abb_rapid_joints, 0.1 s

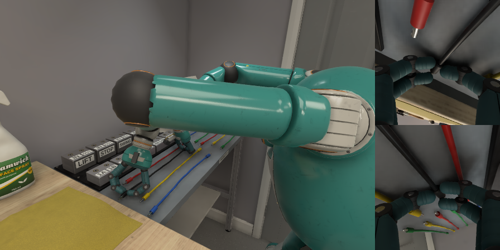R joints 115 23 -105 77 -86 91 -80, 503 -71 855, 6 -51 -86, 90 -34 26, 4, tips 0 -11 129, 12 11 131, -12 8 128. L joints 104 59 -100 100 -102 90 -90, 504 299 855, 4 50 -87, -90 -36 -25, 7, tips 0 12 129, 12 -11 131, -12 -13 130. Torso joints 441. Base. Camera 101 671 1262, 45 -83 -33, -88 -48 3
T_ROB_R: MoveAbsJ [115.3,23.0,-104.8,77.0,-85.6,91.4,-80.1], vmax, fine, tool0;
T_ROB_R: g_MoveTo 3.7;
T_ROB_R: Set_thumb [0.0,-11.1,129.2];
T_ROB_R: Set_index [11.5,11.2,130.9];
T_ROB_R: Set_middle [-11.5,8.1,128.3];
T_ROB_L: MoveAbsJ [104.5,59.4,-99.5,99.7,-102.1,90.1,-90.2], vmax, fine, tool0;
T_ROB_L: g_MoveTo 6.7;
T_ROB_L: Set_thumb [0.0,11.8,129.3];
T_ROB_L: Set_index [11.5,-10.7,130.8];
T_ROB_L: Set_middle [-11.5,-13.2,129.7];
Set_torso [441.4];
Set_base [0.0,0.0,0.0];

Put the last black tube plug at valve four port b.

T_ROB_R: MoveAbsJ [115.5,23.1,-104.7,77.2,-85.5,91.6,-80.0], vmax, fine, tool0;
T_ROB_R: g_MoveTo 0.0;
T_ROB_R: Set_thumb [0.0,-2.4,123.1];
T_ROB_R: Set_index [11.5,0.9,125.9];
T_ROB_R: Set_middle [-11.5,7.9,128.8];
T_ROB_L: MoveAbsJ [104.7,59.6,-99.5,100.1,-101.9,90.3,-90.2], vmax, fine, tool0;
T_ROB_L: g_MoveTo 0.0;
T_ROB_L: Set_thumb [0.0,6.2,126.0];
T_ROB_L: Set_index [11.5,-3.7,126.8];
T_ROB_L: Set_middle [-11.5,-8.2,127.7];
Set_base [0.2,0.0,0.0];
